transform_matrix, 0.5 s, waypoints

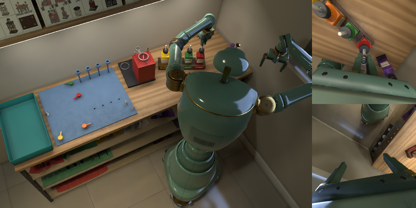R 397 -261 1185, 0 0 -100, 0 100 0, 110. L 603 182 1032, 0 0 -100, 80 -60 0, 15. Base. Camera -908 78 2451, 53 15 -83, 32 -95 4
right matrix: -1.000 0.000 0.000 0.397 0.000 1.000 -0.002 -0.261 0.000 -0.002 -1.000 1.185; gripper: 0.110
left matrix: 0.604 0.797 0.002 0.603 0.797 -0.604 0.003 0.182 0.004 0.000 -1.000 1.032; gripper: 0.015
base: 0.000 0.000 0.000

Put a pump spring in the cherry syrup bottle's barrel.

right matrix: -1.000 0.000 0.001 0.397 0.000 1.000 -0.002 -0.261 -0.001 -0.002 -1.000 1.186
left matrix: 0.604 0.797 0.002 0.602 0.797 -0.604 0.003 0.180 0.004 0.000 -1.000 1.031; gripper: 0.000
